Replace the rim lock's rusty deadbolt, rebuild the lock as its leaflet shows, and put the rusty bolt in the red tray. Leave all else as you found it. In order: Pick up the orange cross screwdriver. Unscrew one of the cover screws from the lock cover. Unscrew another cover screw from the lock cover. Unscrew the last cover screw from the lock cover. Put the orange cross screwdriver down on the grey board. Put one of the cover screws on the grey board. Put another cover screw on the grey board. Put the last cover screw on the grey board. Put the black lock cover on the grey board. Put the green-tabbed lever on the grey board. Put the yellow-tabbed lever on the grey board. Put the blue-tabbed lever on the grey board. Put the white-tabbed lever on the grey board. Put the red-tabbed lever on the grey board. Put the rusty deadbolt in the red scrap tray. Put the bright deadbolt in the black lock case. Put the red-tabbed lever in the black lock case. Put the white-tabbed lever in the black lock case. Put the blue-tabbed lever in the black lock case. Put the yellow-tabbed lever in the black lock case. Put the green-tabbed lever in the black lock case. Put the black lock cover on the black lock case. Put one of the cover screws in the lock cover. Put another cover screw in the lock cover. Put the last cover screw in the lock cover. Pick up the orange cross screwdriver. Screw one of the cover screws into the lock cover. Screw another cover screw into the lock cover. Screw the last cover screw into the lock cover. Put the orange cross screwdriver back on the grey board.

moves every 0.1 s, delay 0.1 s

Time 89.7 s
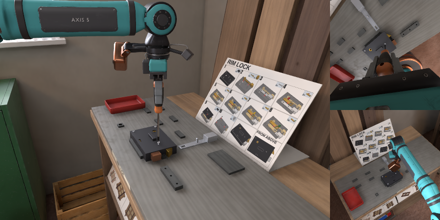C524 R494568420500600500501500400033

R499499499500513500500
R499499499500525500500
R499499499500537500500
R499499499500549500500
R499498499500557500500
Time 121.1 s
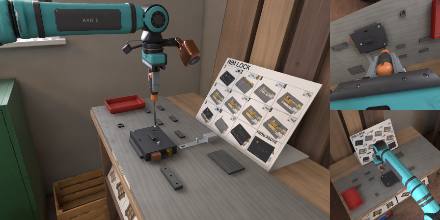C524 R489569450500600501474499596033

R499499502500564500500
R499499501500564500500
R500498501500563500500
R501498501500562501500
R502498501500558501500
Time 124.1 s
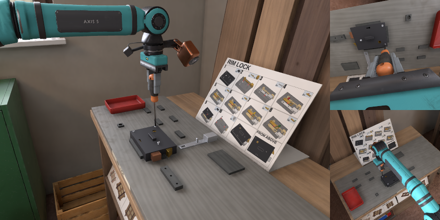C524 R489571450500600500442500582033

R500501498501452500500
R500501498501452500500
R500501499501451500500
R500501500500451500500
R501501500500451501500
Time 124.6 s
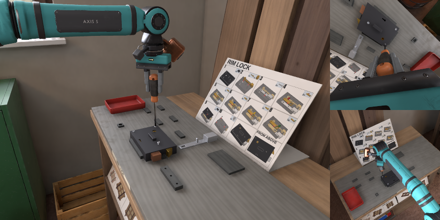C524 R489571449500600500402500522033

R501501501500452501500
R500501500501452501500
R500501500501451501500
R500501500501451501500
R500501500501451501500
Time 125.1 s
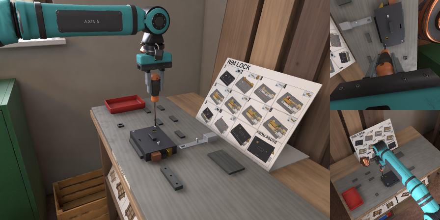C524 R490571449500600500413500450033

R500501502500452501500
R499501502500452501500
R499501502500452501500
R498501501501452501500
R498501501501456501500
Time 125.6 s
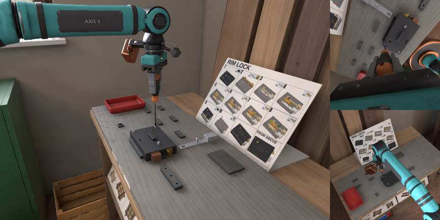C524 R490570450501600499469499405033

R498501502500461501500
R499501501500471501500
R500501501500480502500
R500501500501489502500
hold
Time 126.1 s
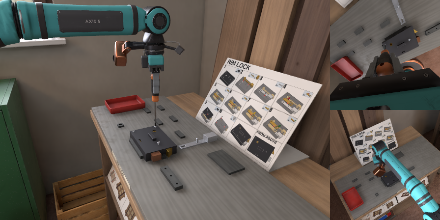C524 R491570450500600499516499401033

hold
hold
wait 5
R499498500
R499496500
R498494500
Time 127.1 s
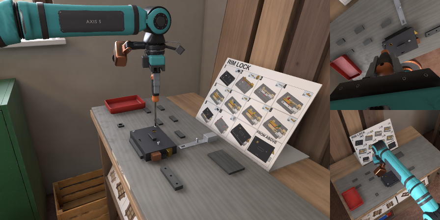C524 R491570450500600499519499402033

R498493500501501500500
R499495500501506500500
R500497500500512500500
R499499498500525500500
R499499497500537500500
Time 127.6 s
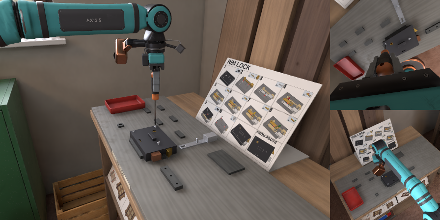C524 R491569451499600500510500400033

R499499497500550500500
R499498498500557500500
R499498498500561500500
R497498499500563499500
R497498499500564499500
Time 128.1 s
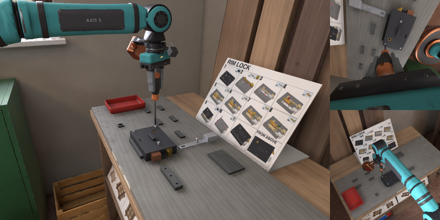C524 R491569450499600500435499424033

R496498499500564499500
R498498499500564500500
R498498500500564500500
R498498500500564500500
R497498500500564499500
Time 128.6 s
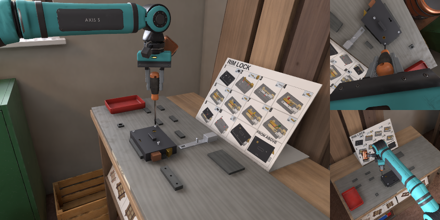C524 R490569450499600500401499513033

R497498500500563499500
R497498500500563499500
R498498501500564500500
R498499501500564500500
R498499501500564500500
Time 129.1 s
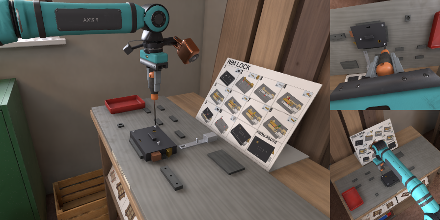C524 R489569450500600501455499590033

R499500503499564500500
R499499503499564500500
R500499503499564500500
R499498501500563500500
R500498500500562500500
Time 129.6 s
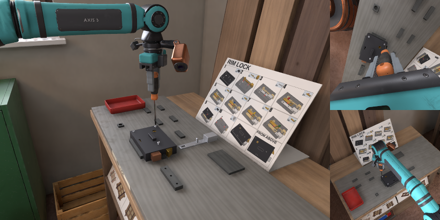C524 R489569451500600500550500587033

R500498500500558500500
R502498500500551501500
R501499500500538501500
R501499500500525501500
R499502500500513500500
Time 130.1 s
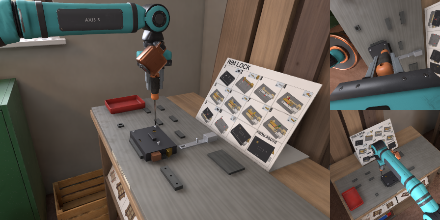C524 R490569451500600500596500527033

R499503500
R499505499500502500500
R499504499500500500500
R499504499500496500500
R499504499500491500500
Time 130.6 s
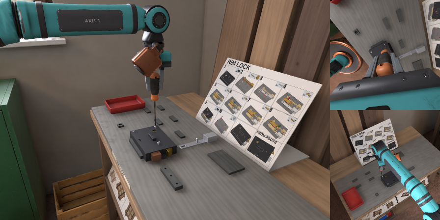C524 R490570451500600500598500519033

R499504498500481500500
R499504498500472500500
R498504500499462500500
R499504499499456500500
R499504500499453500500
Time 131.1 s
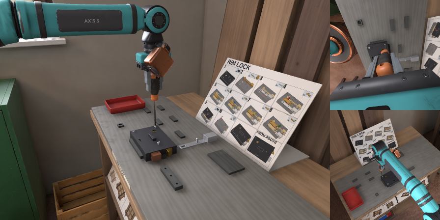C524 R489570451500600500584500554033

R499504499500452500500
R498504499500451499500
R499504498501451499500
R499504498501451499500
R500504498501451499500
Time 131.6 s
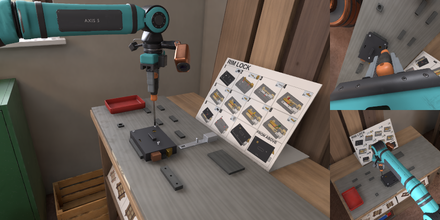C524 R489570451499600499527501596033

R500504498501451499500
R500504497502452499500
R500504498502452499500
R500504498502451499500
R500504500501451499500
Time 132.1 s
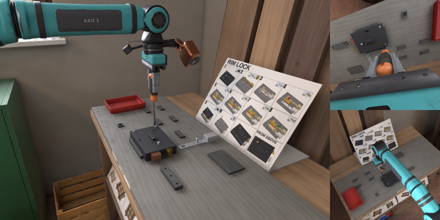C524 R489570450499600499455500589033

R502503500501451500500
R502503499502451500500
R501503499502451500500
R501504499502452500500
R501504501501452500500
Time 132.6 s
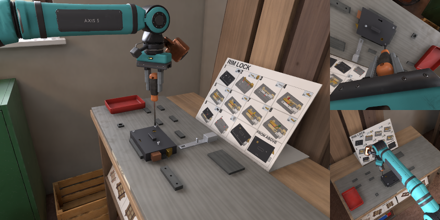C524 R489570449500600499407500536033

R500504501501451500500
R499504501501451500500
R500504500502451501500
R500504500501452501500
R501504501501452502500
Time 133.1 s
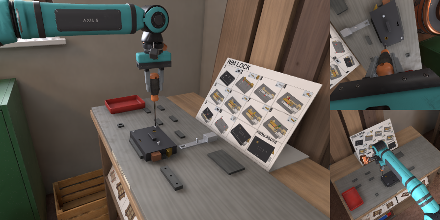C524 R490570449501600499407501464033

R500504501501451501500
R500504501501451501500
R500504501501451501500
R500504502500452501500
R500504502500452501500
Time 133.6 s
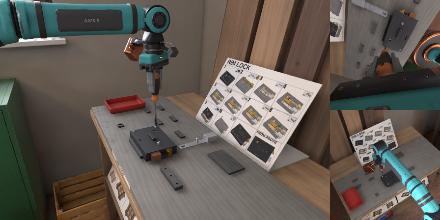C524 R490570450501600500456500410033

R500504502500456501500
R500503501501461501500
R500504501501471501500
R500504500501480501500
R499504501500489500500
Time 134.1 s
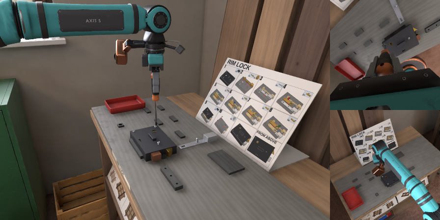C524 R491570450500600500512500401033

hold
hold
hold
R499504500
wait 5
R499501500
R500498500
R500496500
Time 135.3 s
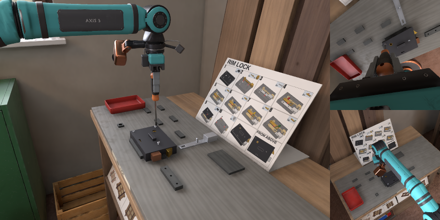C524 R491570450500600499518499402033

R499494499501500500500
R499494498501505500500
R499495499500512500500
R499497499500525500500
R499498499500537500500
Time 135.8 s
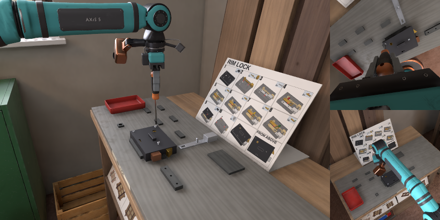C524 R491568450500600500513500401033

R498498498500550500500
R498499498500558500500
R498499497501562500500
R497499498501563499500
R496498498501563499500
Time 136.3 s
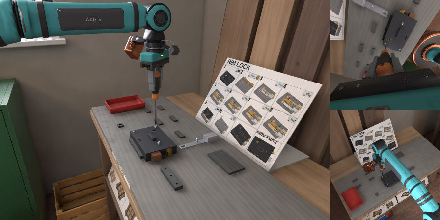C524 R490568450499600500442499418033

R497498499500564500500
R497498499500564500500
R497499499500564500500
R495499500500563499500
R495499501500563499500
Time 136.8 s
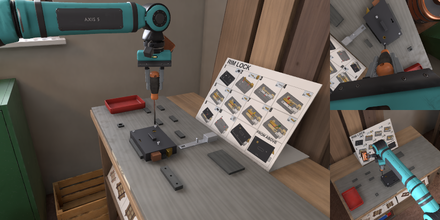C524 R490568450499600500400499503033

R497498501500564500500
R498498502500564500500
R499498501500564500500
R499498503499563500500
R499498503499564500500
